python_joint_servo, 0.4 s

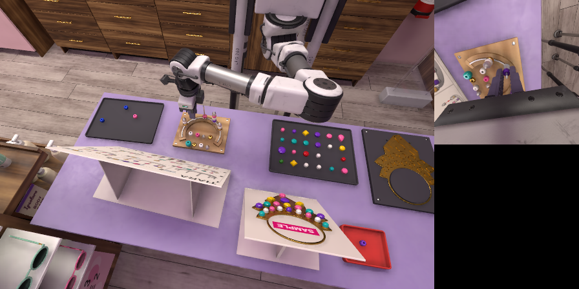R joints -20 105 82 127 73 87 -18, 501 -265 62, 0 0 -100, -100 0 0, 15. Torso joints 595. Base. Camera 975 -77 714, -48 -10 -87, -19 98 -1
arm.servo_j([-0.356, 1.829, 1.430, 2.220, 1.277, 1.524, -0.308])
arm.gripper.move(0.015)
torso.move(0.595)
base.move(0.000, 0.000, 0.000)

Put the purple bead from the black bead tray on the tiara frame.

arm.servo_j([-0.348, 1.810, 1.478, 2.229, 1.321, 1.497, -0.316])
arm.gripper.move(0.026)
